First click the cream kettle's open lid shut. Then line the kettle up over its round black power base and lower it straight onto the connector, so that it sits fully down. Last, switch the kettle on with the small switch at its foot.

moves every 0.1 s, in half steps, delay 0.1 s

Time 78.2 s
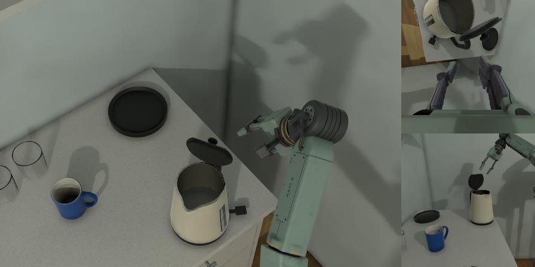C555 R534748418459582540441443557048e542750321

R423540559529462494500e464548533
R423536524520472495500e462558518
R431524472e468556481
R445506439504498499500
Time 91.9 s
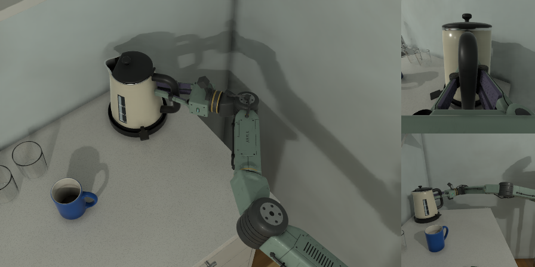C555 R477791488404504529529501596015e540780380

hold
hold
R504502499498500499511
R523502494499500496500
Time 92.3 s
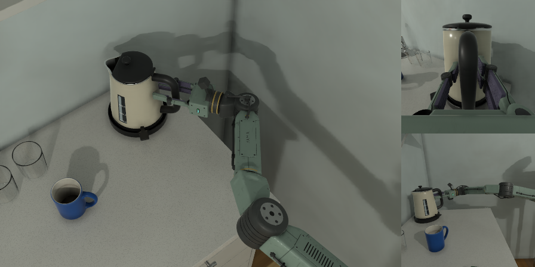C555 R478792488404503529529501596037e540780380

R547498486500500494500
R575496478498498491500
R585496470498496487460
R565498454493496473460
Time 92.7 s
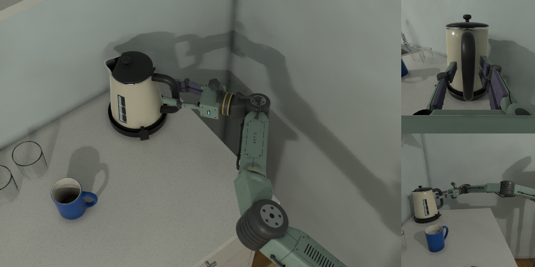C555 R487792485404508529529501596048e540777378

R533502436489496459460
R491506431487498451460
R455514437486498448464e474504447
R426522454485500450500e473530470
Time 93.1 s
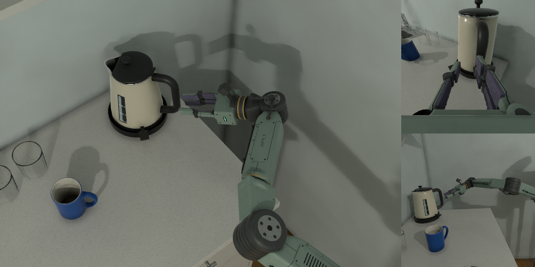C555 R495792473409534526527500596027e536772368

R409532468486500453500
R408534480489500457500
R416532487491500464500
R435524494493500475500
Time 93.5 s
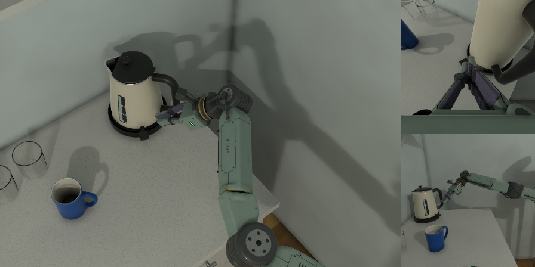C555 R477798465427566520527500596000e533778365

R454516495494500484500
R478508498
R494500500501500498500
hold
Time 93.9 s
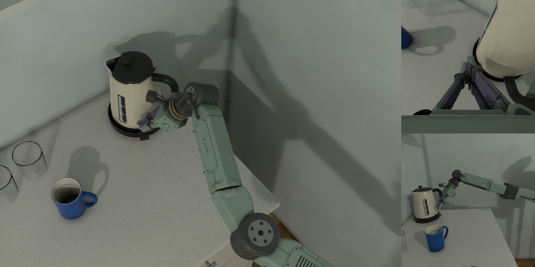C555 R467802464438576517527500596000e535780372

R500498500
hold
hold
R500502500
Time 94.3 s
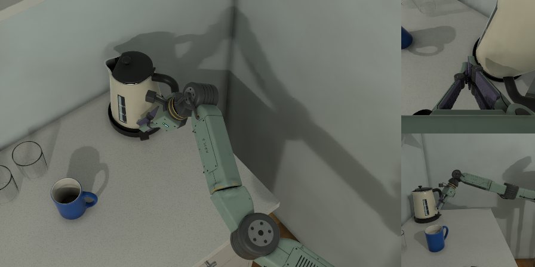C555 R466802464438576517527500596000e535780372

R499504502
R499504502
hold
hold
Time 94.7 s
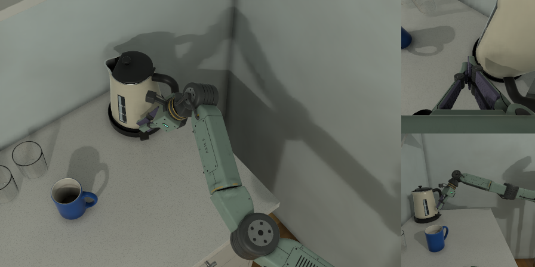C555 R466803464438576517527500596000e535780372

R498502499
R491516502
R484528504
R486530504
R491526504
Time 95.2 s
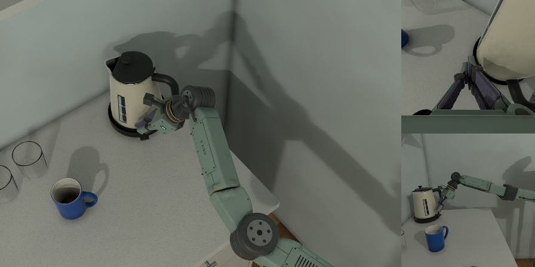C555 R464807465438576517527500596000e535782373

R496520501
R498518501
R498518499
R500514500
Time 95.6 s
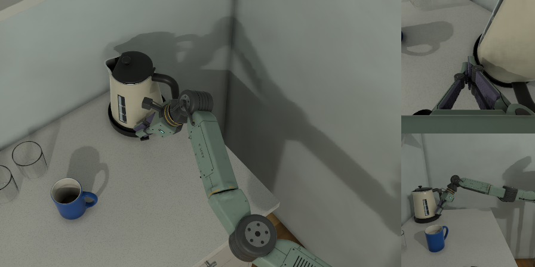C555 R463811465438576517527500596000e535784373

R502492499
R507462498500500500540
R519436491500500500540
R532424482500500500540
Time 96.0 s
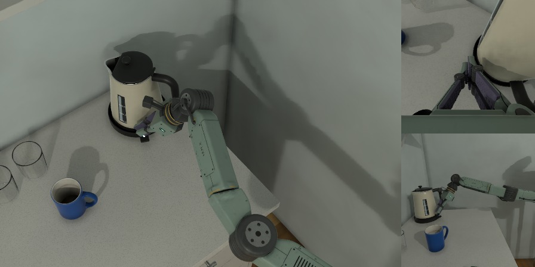C555 R464807465438576517527500596000e535783372

R545424473500500500540
R550428469500500500540
R550434471498500499540
R545442473498500499540
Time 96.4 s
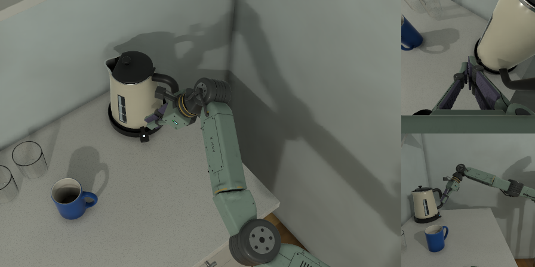C555 R474791459437576518527500596003e534775366

R535456479501500498540
R523470484501498498540
R513484491498498499540
R504496499498500499540
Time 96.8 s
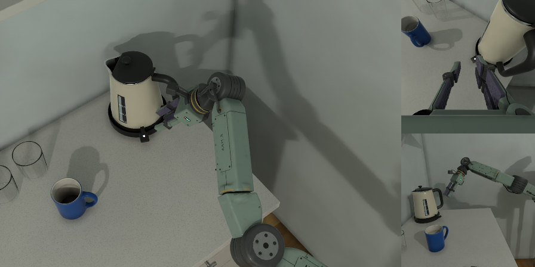C555 R481782454437576517527500596036e535769361

R499502502500500500540
R500502500500500500540
R500500500500500500540
R500500500500500500540
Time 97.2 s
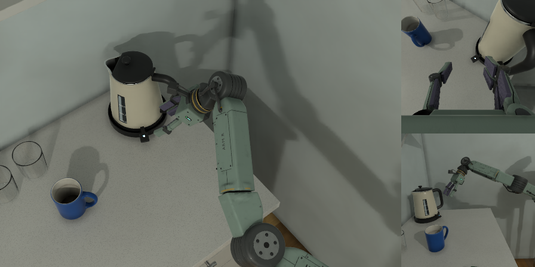C555 R481782454437576517527500596072e535768361

R500500500500500500540
R500500500500500500535
hold
hold
